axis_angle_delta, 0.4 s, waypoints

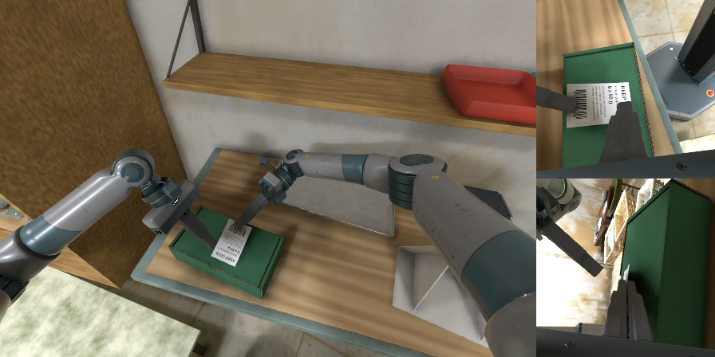R 517 83 949, -66 67 -32, 31 -14 -94, 0. L 443 150 980, -20 -49 -85, -91 41 -2, 0. Base. Head 0 46. Camera 137 1 1539, 69 0 -72, 0 -100 0

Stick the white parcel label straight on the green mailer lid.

right position: 0.3 -0.1 -1.5; rotation: -0.62 -0.41 -0.67 0.1; gripper: 0.0
left position: -0.3 -2.7 -2.0; rotation: 0.50 0.86 0.08 0.8
base: 0.0 0.0 0.0
